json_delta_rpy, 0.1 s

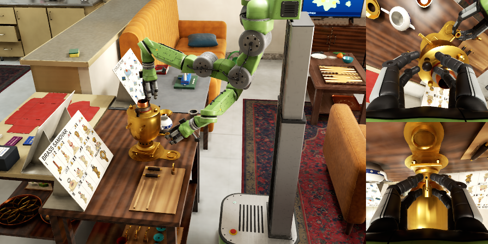R 494 141 113, 78 -12 -61, 15 99 0, 13, tips 19 -14 147, 18 14 147, -18 16 147, -18 -15 147. L 606 45 300, -1 0 -100, -47 88 1, 29, tips 18 23 147, 18 -22 147, -18 -23 147, -18 23 147. Base. Camera 162 1730 1111, 14 -86 -49, -99 -15 -2

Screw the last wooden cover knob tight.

{"left": {"position": {"x": 2.2, "y": -2.9, "z": 0.0}, "rotation": {"roll": 0.4, "pitch": 0.3, "yaw": 12.1}, "grip": 0.24}}
